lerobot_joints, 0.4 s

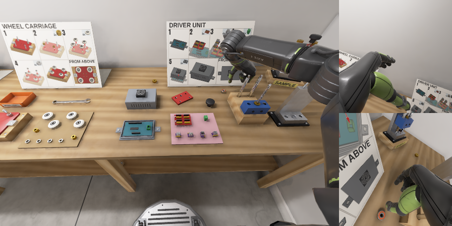R joints 103 32 -109 64 -112 96 -57, 628 -348 70, 17 -1 -98, 0 -100 1, 29, tips 15 16 124, 15 77 125, 6 44 75, -10 40 66, -21 39 60. L joints 104 56 -34 126 66 -93 106, 398 193 465, 65 -64 -41, -76 -54 -37, 96, tips 15 12 123, 21 -106 124, 4 -106 125, -13 -107 122, -28 -104 102. Torso joints 330. Base. Head -2 48. Camera 101 -2 436, 67 -2 -75, -4 -100 0
{"right_j1.pos": 102.9, "right_j2.pos": 31.9, "right_j3.pos": -108.9, "right_j4.pos": 64.4, "right_j5.pos": -112.0, "right_j6.pos": 95.7, "right_j7.pos": -57.0, "right_grip.pos": 30, "right_thumb_x.pos": 15.1, "right_thumb_y.pos": 16.3, "right_thumb_z.pos": 124.3, "right_index_x.pos": 15.0, "right_index_y.pos": 77.1, "right_index_z.pos": 125.1, "right_middle_x.pos": 6.1, "right_middle_y.pos": 43.6, "right_middle_z.pos": 74.5, "right_ring_x.pos": -9.7, "right_ring_y.pos": 40.1, "right_ring_z.pos": 66.5, "right_little_x.pos": -21.3, "right_little_y.pos": 39.0, "right_little_z.pos": 60.1, "left_j1.pos": 104.4, "left_j2.pos": 56.3, "left_j3.pos": -33.7, "left_j4.pos": 126.5, "left_j5.pos": 66.3, "left_j6.pos": -93.2, "left_j7.pos": 105.8, "left_grip.pos": 100, "left_thumb_x.pos": 15.0, "left_thumb_y.pos": 12.0, "left_thumb_z.pos": 123.1, "left_index_x.pos": 21.1, "left_index_y.pos": -105.6, "left_index_z.pos": 124.2, "left_middle_x.pos": 4.0, "left_middle_y.pos": -106.2, "left_middle_z.pos": 125.3, "left_ring_x.pos": -12.6, "left_ring_y.pos": -106.9, "left_ring_z.pos": 121.5, "left_little_x.pos": -28.2, "left_little_y.pos": -104.4, "left_little_z.pos": 102.2, "t1.pos": 329.8, "forward.pos": 0.0, "left.pos": 0.0, "turn_left.pos": 0.0, "pan.pos": -2.1, "tilt.pos": 48.1}

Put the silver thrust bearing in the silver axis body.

{"right_j1.pos": 103.8, "right_j2.pos": 34.1, "right_j3.pos": -108.9, "right_j4.pos": 68.4, "right_j5.pos": -111.9, "right_j6.pos": 94.5, "right_j7.pos": -61.5, "right_grip.pos": 31, "right_thumb_x.pos": 14.4, "right_thumb_y.pos": 15.9, "right_thumb_z.pos": 124.3, "right_index_x.pos": 15.5, "right_index_y.pos": 76.8, "right_index_z.pos": 125.3, "right_middle_x.pos": 6.1, "right_middle_y.pos": 44.1, "right_middle_z.pos": 74.3, "right_ring_x.pos": -9.7, "right_ring_y.pos": 40.2, "right_ring_z.pos": 66.7, "right_little_x.pos": -21.0, "right_little_y.pos": 39.3, "right_little_z.pos": 60.3, "left_j1.pos": 104.4, "left_j2.pos": 56.2, "left_j3.pos": -33.7, "left_j4.pos": 126.4, "left_j5.pos": 66.2, "left_j6.pos": -93.2, "left_j7.pos": 105.8, "left_grip.pos": 100, "left_thumb_x.pos": 15.0, "left_thumb_y.pos": 11.9, "left_thumb_z.pos": 123.1, "left_index_x.pos": 21.1, "left_index_y.pos": -105.6, "left_index_z.pos": 124.2, "left_middle_x.pos": 4.0, "left_middle_y.pos": -106.2, "left_middle_z.pos": 125.3, "left_ring_x.pos": -12.6, "left_ring_y.pos": -106.9, "left_ring_z.pos": 121.5, "left_little_x.pos": -28.2, "left_little_y.pos": -104.4, "left_little_z.pos": 102.2, "t1.pos": 329.8, "forward.pos": 0.0, "left.pos": -0.2, "turn_left.pos": 0.0, "pan.pos": -2.1, "tilt.pos": 48.1}
